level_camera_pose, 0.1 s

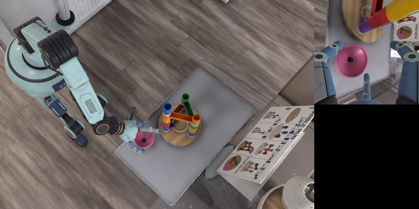R -35 1421 460, 71 70 1, 37 -36 -86, 120, tips 0 -68 147, 59 34 147, -59 34 147. Camera 2277, 0 92 39, 100 -1 0
R491855365571570501537464414120t500500500i500500500m500500500

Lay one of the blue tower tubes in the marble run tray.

R494844364571570501536464414097t500514500i491495500m509494500
